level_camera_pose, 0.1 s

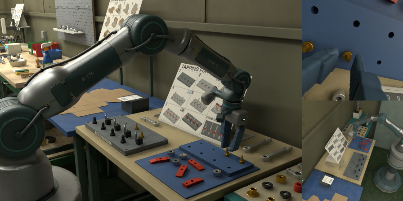R 255 506 1144, -7 99 10, -54 -12 83, 24. Base. Camera 560, -1 28 96, 100 3 0
R564627536493599510446488583024 B500500500

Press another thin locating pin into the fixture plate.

R564631536493599510446488583024
